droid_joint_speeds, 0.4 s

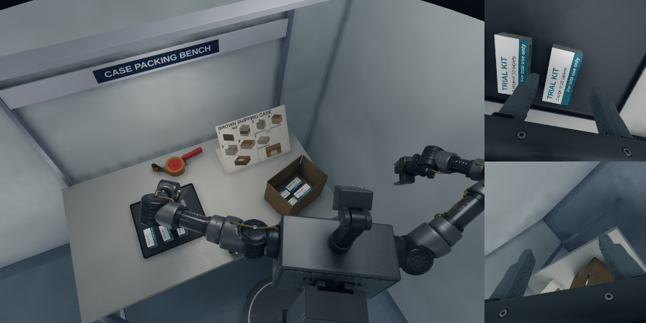R joints -44 136 28 121 -43 -6 65, 524 -371 372, 38 0 -93, -93 0 -38, 80. L joints 75 80 -119 85 -47 1 -54, 327 641 99, 0 0 -100, 49 -87 0, 64. Torso joints 858. Base. Camera -330 277 1649, 55 4 -83, 10 -100 2

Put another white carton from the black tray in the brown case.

[0.00, 0.00, 0.00, 0.00, 0.00, 0.00, 0.00, 0.27, -0.39, -0.21, -0.07, -0.20, 0.44, 0.04, 0.07, 0.42, 0.000, 0.000, 0.000, 0.000]
